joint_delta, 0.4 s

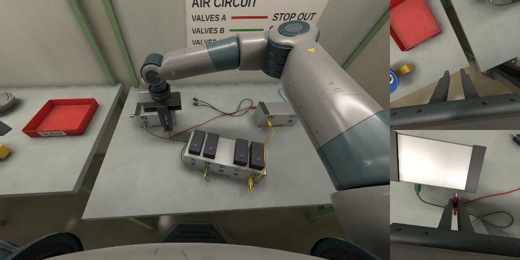R joints 99 0 -102 93 -82 78 -96, 526 123 846, 0 0 -100, 12 -99 0, 12. L joints 156 86 -121 126 -64 115 -149, 344 478 1057, 0 0 -100, -24 -97 0, 29. Torso joints 600. Base. Camera 131 4 1320, 63 1 -77, 2 -100 0

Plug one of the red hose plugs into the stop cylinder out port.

R498494501478503504489488 B500500500
